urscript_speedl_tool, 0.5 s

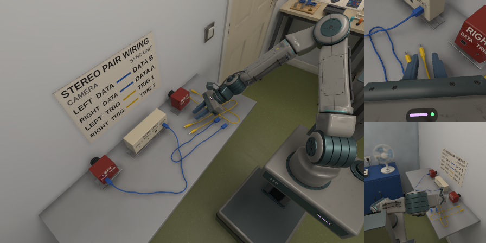R 37 752 613, -75 64 -18, -24 -1 97, 26. Base. Camera 821, -3 80 61, 100 4 0

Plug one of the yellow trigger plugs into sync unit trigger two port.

speedl(in_tool([-0.035, 0.005, 0.013, 0.26, -0.03, -0.21]), a=5)
rq_move(195)
set_base([0.000, 0.000, 0.000])
